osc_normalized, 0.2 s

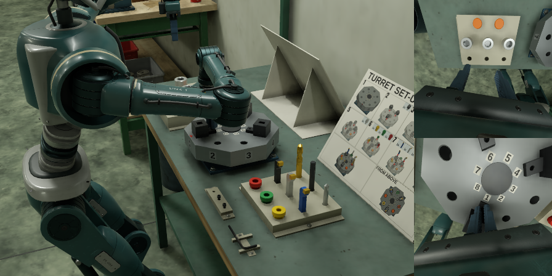R 400 -11 109, 0 -1 -100, 62 -79 0, 8. L 405 360 282, 0 0 -100, -22 -98 0, 54. Base. Camera -49 -1308 798, 28 84 -47, 94 -34 -4

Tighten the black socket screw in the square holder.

[0.004, 0.003, 0.000, 0.003, -0.014, -0.692, 1.00, 0.000, 0.000, 0.000, 0.000, 0.000, 0.000, 0.02, 0.000, 0.000, 0.000]
